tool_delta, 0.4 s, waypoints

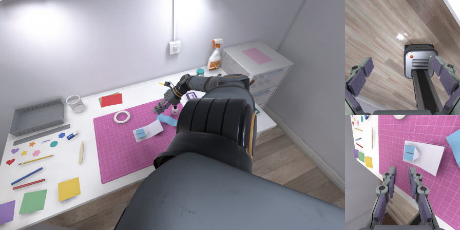R -79 682 567, -68 70 -21, 62 70 36, 24. L -525 665 -92, 0 100 0, 39 0 92, 106. Camera 858, 0 79 62, 100 0 0

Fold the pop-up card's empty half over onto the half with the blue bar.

R496553496509521511500 L500500500
